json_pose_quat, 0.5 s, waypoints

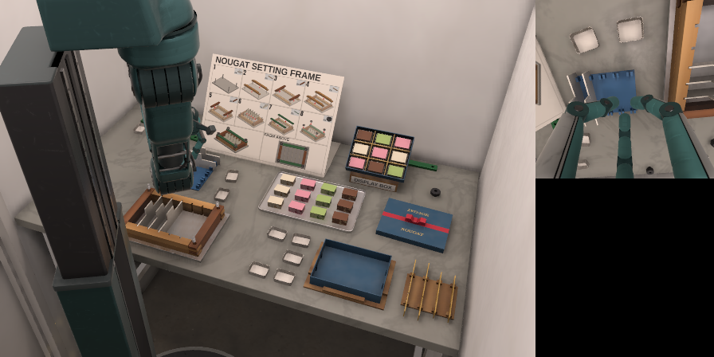R 75 415 95, 1 0 -100, -90 -44 0, 21, tips 0 -19 152, 16 9 152, -17 10 152. Base. Camera 160 -828 1012, 9 77 -63, 99 -12 0
{"arm": {"position": [0.075, 0.415, 0.095], "rotation": [0.000, -0.849, 0.529, -0.004], "gripper": 0.021, "thumb": [0.000, -0.019, 0.152], "index": [0.016, 0.009, 0.152], "middle": [-0.017, 0.010, 0.152]}, "base": [0.000, 0.000, 0.000]}

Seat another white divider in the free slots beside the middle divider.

{"arm": {"position": [0.098, 0.493, 0.080], "rotation": [-0.001, -0.723, 0.691, -0.001], "index": [0.017, 0.009, 0.152]}}
